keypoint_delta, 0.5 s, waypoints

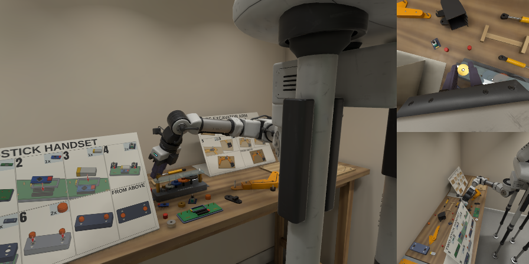R -162 282 782, -42 87 26, 52 0 85, 25. Base. Camera 379, -1 17 99, 100 3 0

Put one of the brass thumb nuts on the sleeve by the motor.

R501506500491500489506500514 B500500500
